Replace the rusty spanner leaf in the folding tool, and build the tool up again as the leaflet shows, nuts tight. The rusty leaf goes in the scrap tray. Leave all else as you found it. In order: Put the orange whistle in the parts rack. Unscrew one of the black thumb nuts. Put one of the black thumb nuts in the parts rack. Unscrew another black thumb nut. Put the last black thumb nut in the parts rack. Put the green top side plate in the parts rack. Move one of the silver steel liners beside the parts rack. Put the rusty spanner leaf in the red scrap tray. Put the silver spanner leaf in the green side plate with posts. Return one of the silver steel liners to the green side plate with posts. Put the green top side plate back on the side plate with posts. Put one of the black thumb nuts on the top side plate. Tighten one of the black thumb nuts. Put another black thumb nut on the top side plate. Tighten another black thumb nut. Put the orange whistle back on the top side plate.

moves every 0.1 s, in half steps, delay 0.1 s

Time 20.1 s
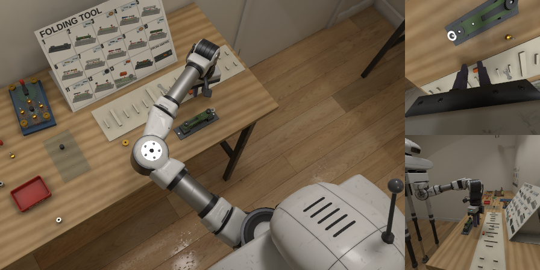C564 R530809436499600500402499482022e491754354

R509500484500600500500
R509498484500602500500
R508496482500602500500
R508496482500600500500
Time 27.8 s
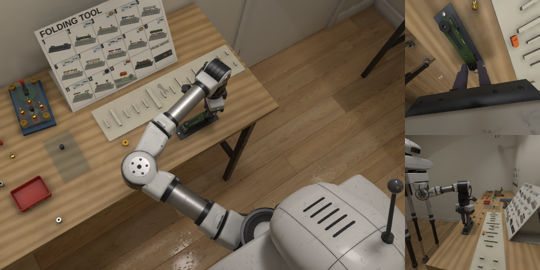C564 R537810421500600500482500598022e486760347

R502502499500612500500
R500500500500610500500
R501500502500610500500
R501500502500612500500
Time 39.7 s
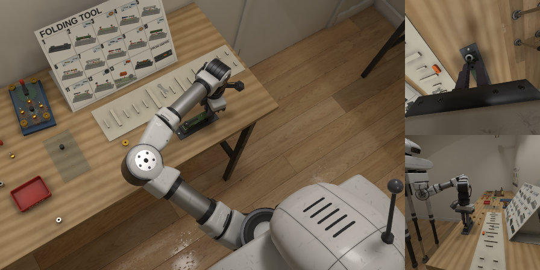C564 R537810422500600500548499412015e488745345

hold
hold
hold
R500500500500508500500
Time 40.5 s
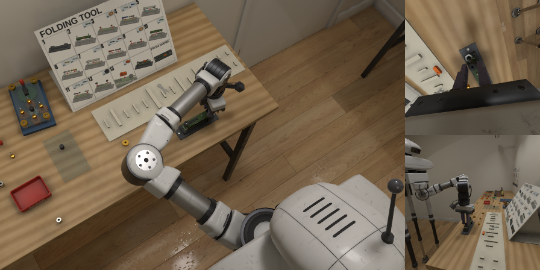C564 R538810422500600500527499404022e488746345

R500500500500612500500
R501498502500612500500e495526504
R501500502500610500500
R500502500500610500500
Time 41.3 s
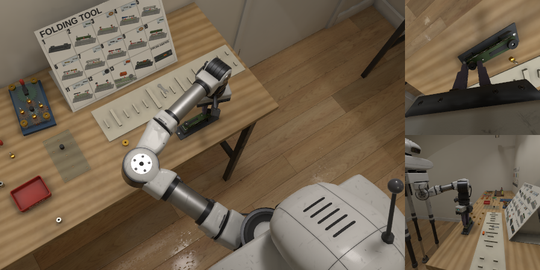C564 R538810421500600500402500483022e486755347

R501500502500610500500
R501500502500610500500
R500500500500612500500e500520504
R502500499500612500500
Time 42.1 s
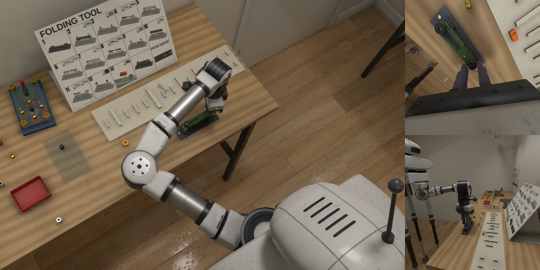C564 R537810421500600500492500600022e486761348

R500500500500612500500
R498500501500612500500
R498500501500612500500e501512504
R500500500500610500500
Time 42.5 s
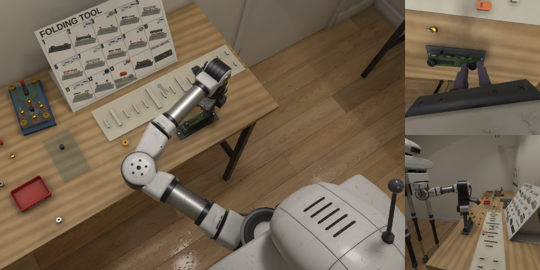C564 R537810421501600500569499572022e486763348

R502500499500610500500
R500500500500604500500
R500500500500566500500
hold
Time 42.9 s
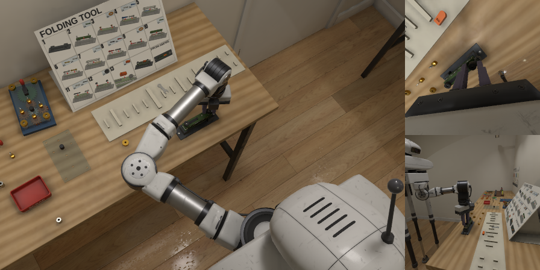C564 R537810421501600500600499493022e486765348

hold
R500500500500500500478
hold
hold
hold
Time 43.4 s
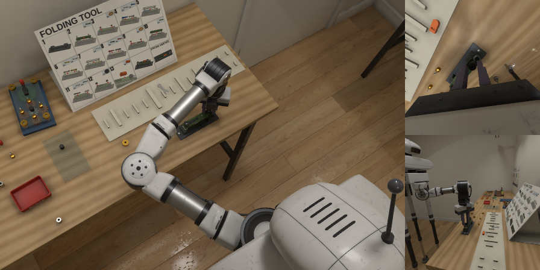C564 R537810422501600500599499489022e486765348

hold
hold
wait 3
R500500500500454500500
R500500500500408500500e500500500
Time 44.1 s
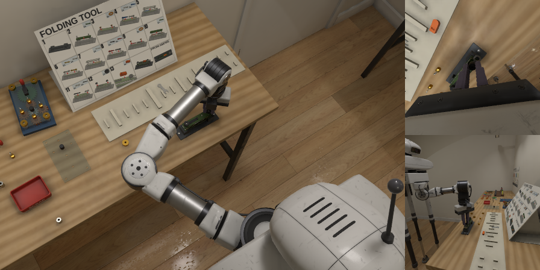C564 R537810422501600500599499489015e486765348

R500500500500390500500
R500500500500388500500
R500500500500388500500
R499500498500388500500
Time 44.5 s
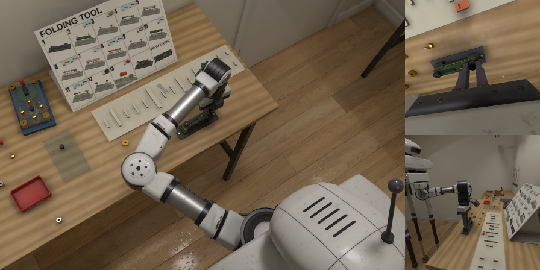C564 R537810421501600500573499568015e486763348

R499500498500388500500
R499500498500390500500
R500500500498390501500e500496500
R500500500498388501500
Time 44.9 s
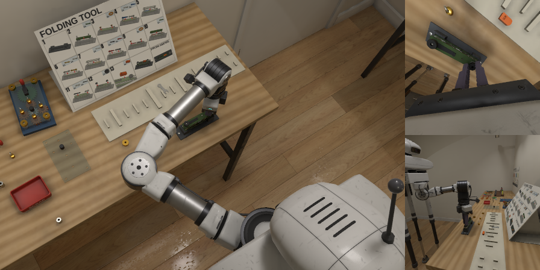C564 R537810420500600501509499600015e486761347

R500500500500388500500
R500500500500388500500
R500500500500388500500
R500500500500388500500
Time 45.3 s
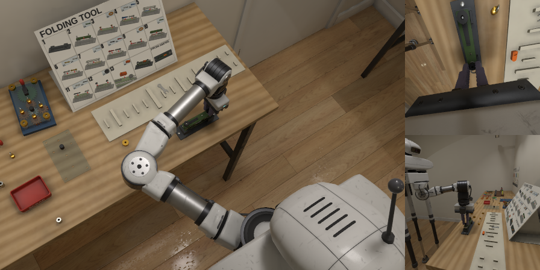C564 R538810420500600500432500573015e486759347

R498500501500390500500
R498500501500390500500
R500500500500388500500
R499500498500388500500e501488497
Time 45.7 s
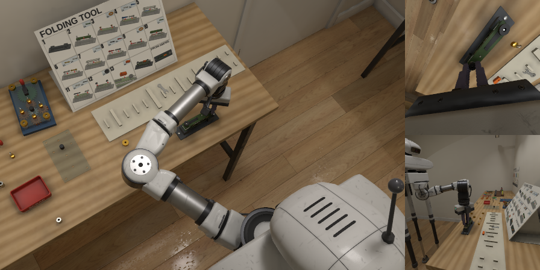C564 R538810421500600500400500499015e486755347

R500500500500388500500
R500500500500388500500
R501500502500390500500
R500500500500390500500
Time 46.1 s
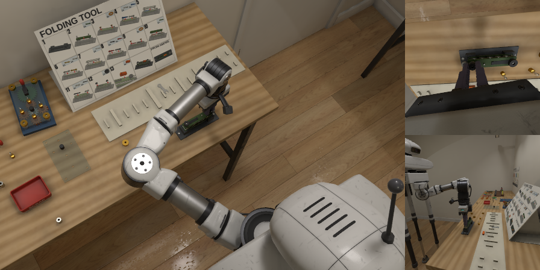C564 R538810421500600500434500425015e487752346

R500500500500388500500
R500502500500388500500e503484497
R500500500500388500500
R500500500500396500514
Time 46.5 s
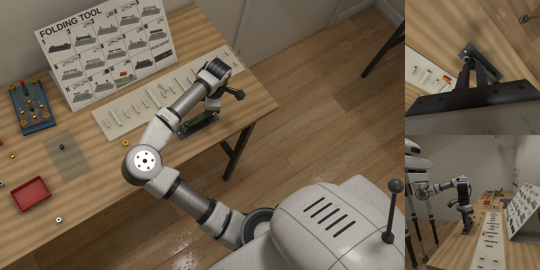C564 R538810422500600500521500402015e488746346

R500500500500436500507
R500500500500476500500
hold
hold
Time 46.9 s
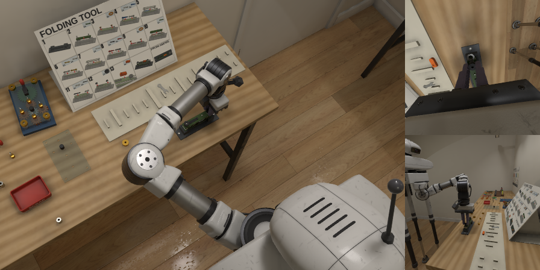C564 R538810422500600500558500418022e488744345

hold
hold
hold
R500500500500548500500
R500500500500594500500
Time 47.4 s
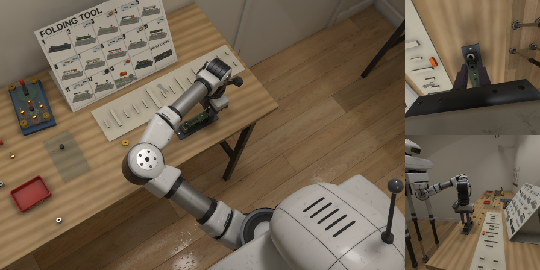C564 R538810422500600500546500411022e488744345

R499500498500610500500
R499500498500610500500
R500500500500612500500e495526504
R501500502500612500500
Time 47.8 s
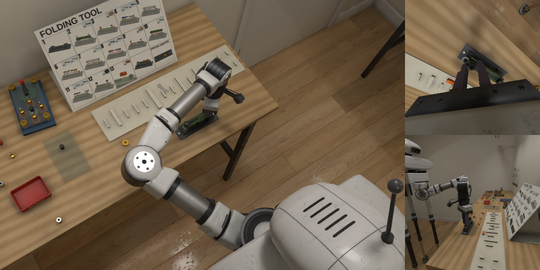C564 R538810421500600500476500403022e487748346

R501502502500610500500
R502502499500610500500
R502502499500612500500
R500500500500612500500
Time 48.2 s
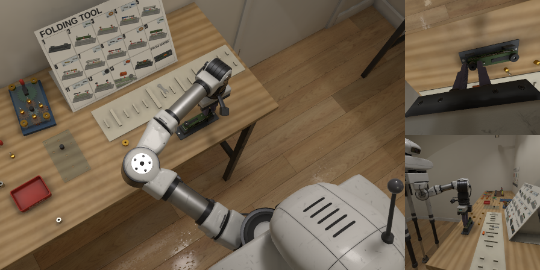C564 R538810421500600500407500463022e486754347

R500500500500612500500e496522501
R500500500500612500500
R500500500500612500500
R498500501500610500500
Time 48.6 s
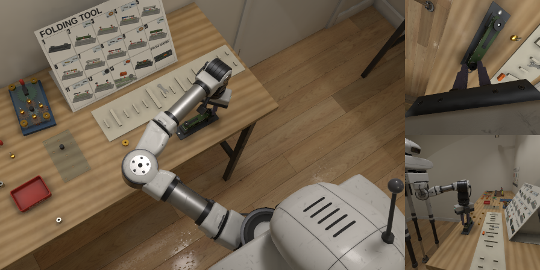C564 R538810420500600500410500544022e486758347

R500500500500610500500
R500500500500612500500
R500500500500612500500
R499500498500610500500
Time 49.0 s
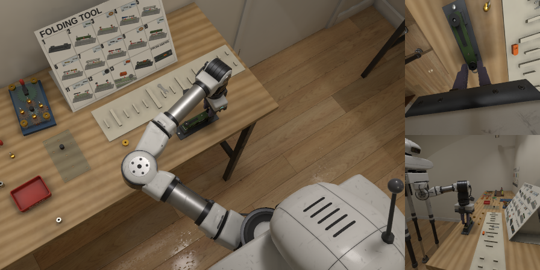C564 R537810420500600500472500596022e486760347

R499500498500610500500e498520501
R500500500500612500500
R501500502500612500500
R500502500500612500500
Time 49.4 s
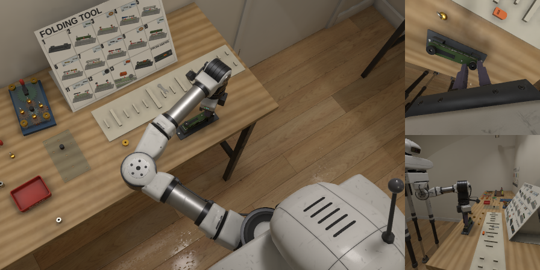C564 R537810421500600501543499590022e486763347

R500502500500612500500
R500500500500610500500
R500498500500610500500
R500498500500604500500
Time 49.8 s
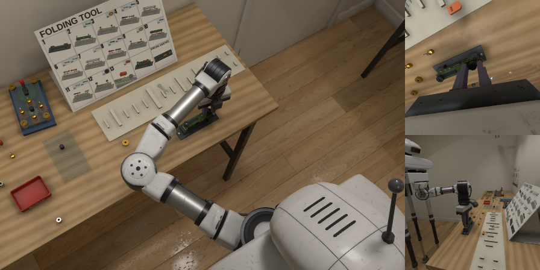C564 R537810421501600500596499529022e486764348

R500500500501566502500
hold
R500500500500504500500
R500500500500500500478
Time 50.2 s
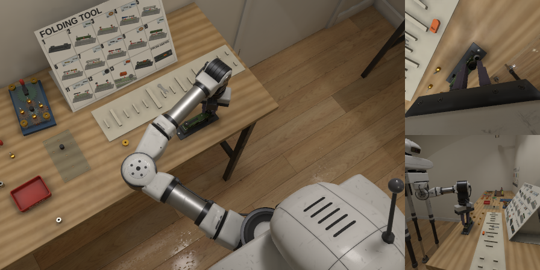C564 R537810421500600500599500489022e486765348

hold
hold
hold
hold
hold
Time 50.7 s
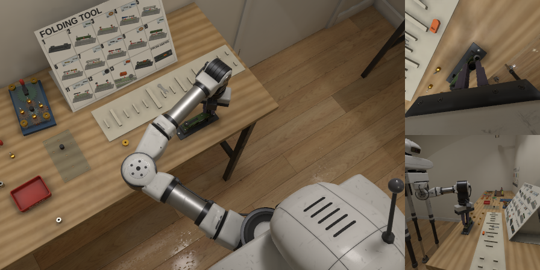C564 R537810421500600500599500489016e486765348

R500500500500492500500
R500500500500454500500e500502500
R501500502500412500500
R501500502500392500500
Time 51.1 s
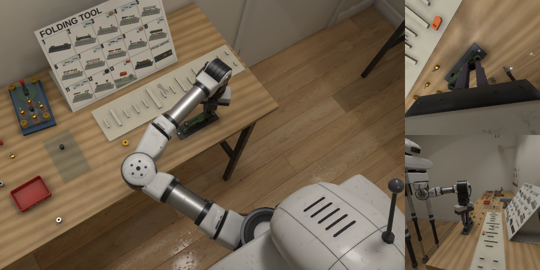C564 R537810421500600500600500504015e486765348

R500500500500390500500
R500498500500390500500
R498498501500388500500e499496498
R498498501500388500500
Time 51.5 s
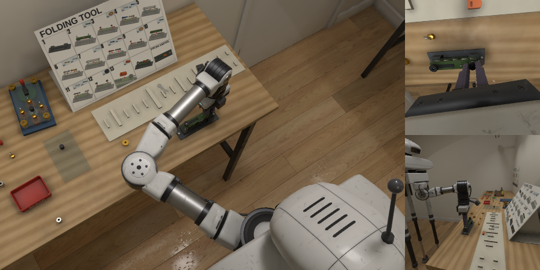C564 R537810421500600500558500582015e486763348

R497498499500388500500
R497498499500388500500
R497498499501388502500
R497500499501388502500
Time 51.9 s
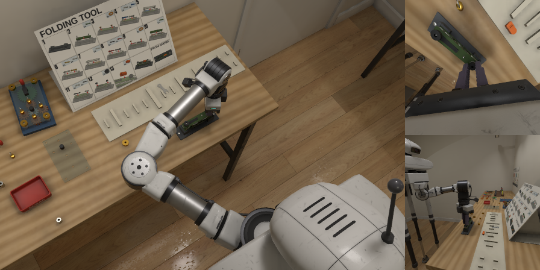C564 R537810420501600500478500597015e486760347

R497500499498390501500
R497502499498390501500e503490503
R500502500499388503500
R500500500501388502500
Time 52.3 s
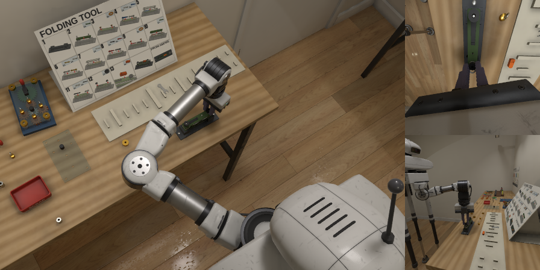C564 R538810420500600500419500558015e486758347

R498500501500388500500
R498500501500388500500
R500498500500390500500e502486499
R500498500500390500500
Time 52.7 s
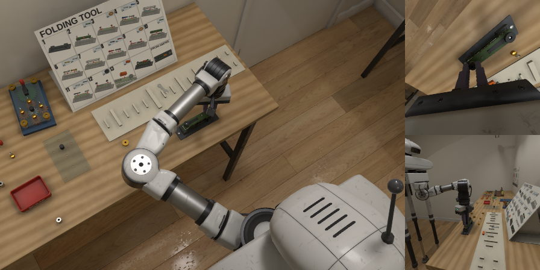C564 R538810421500600500402500478015e486754347

R500500500500388500500
R500500500500388500500
R499498498498388501500
R500498500500388500500
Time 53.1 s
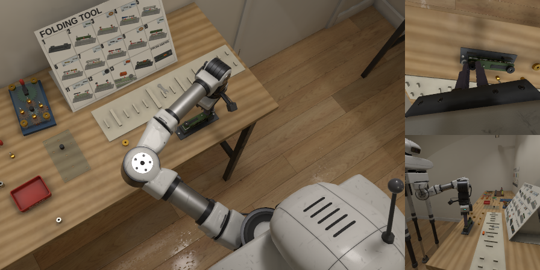C564 R538810421500600500451500413015e487751346

R500500500500390500500e504484499
R500498500500390500500
R500498500500396500500
R502498499500434500500
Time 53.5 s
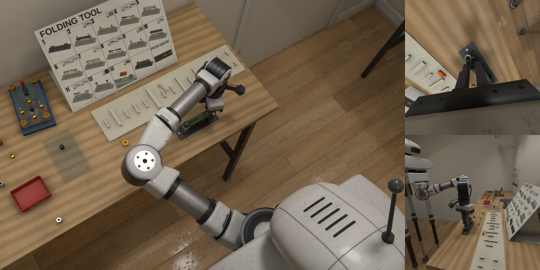C564 R538809422500600500531500405015e488746345

hold
R500500500
R500500500500500500500
hold
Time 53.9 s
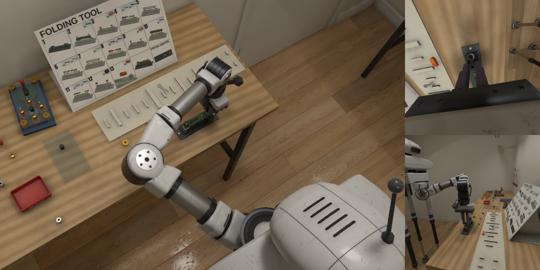C564 R538809422500600500557500418015e488744345

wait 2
R500496500
R500492500
R500488500
R500490500
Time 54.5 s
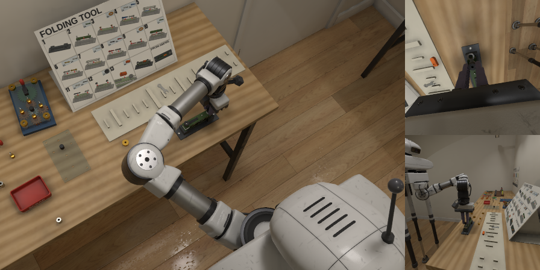C564 R538808422500600500557500418015e488743345

R500494500
hold
hold
hold
hold
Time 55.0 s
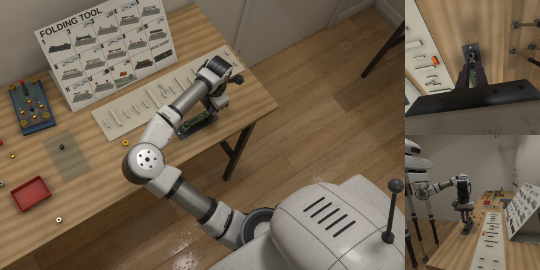C564 R538807422500600500557500418015e489743345

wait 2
R493500503500522500500
R485502506500546500500
R476504510500570500500
R471504514500588500500
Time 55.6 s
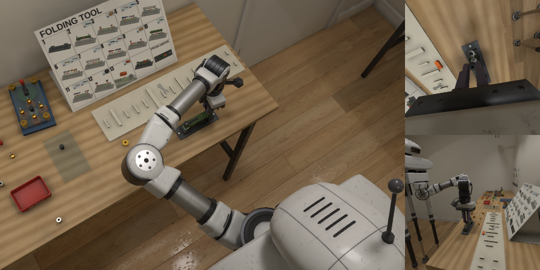C564 R536807422500600500537500407015e488744345

R470504516500596500500
R468506517500598500500e493534503
R467506515501598502500
R467504515501598502500
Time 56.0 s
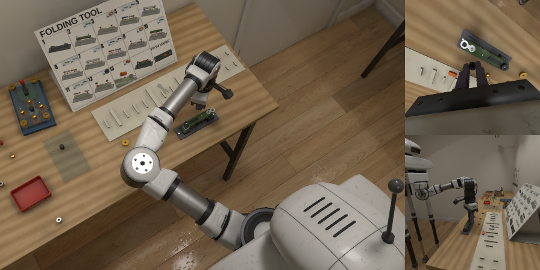C564 R529808426500600499467500406015e487750345

R467502515500598500500
R468504517500598500500
R468504517500600500500
R470504516500600500500
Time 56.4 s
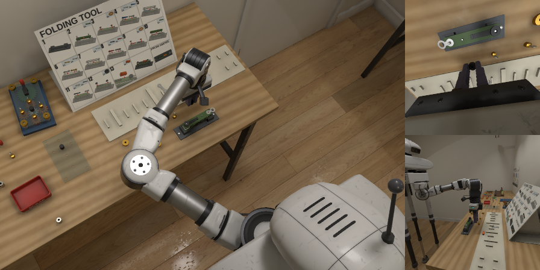C564 R522809429500600500412500453015e486754346

R472504517500598500500
R472504517500598500500
R470504516500600500500
R470506516502598499500
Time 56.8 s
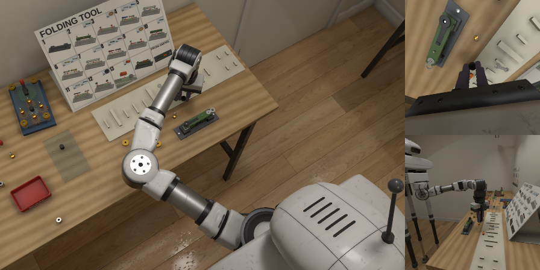C564 R516810432500600500403500524015e486757347

R474508515502594499500
R478510511500586500500
R483516507501558502500
R487524505501528502500
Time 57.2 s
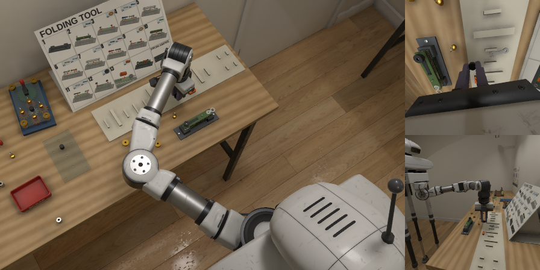C564 R510812434500600500438500579015e486760348

R491534504500510500500
R494540502
R498532501
R500520500
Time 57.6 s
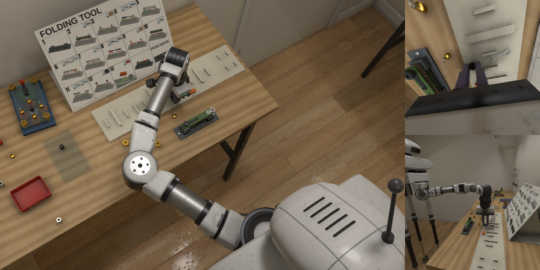C564 R508820435500600500444500583015e486764348

hold
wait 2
R500502500500500500514
R500502500500500500509
hold
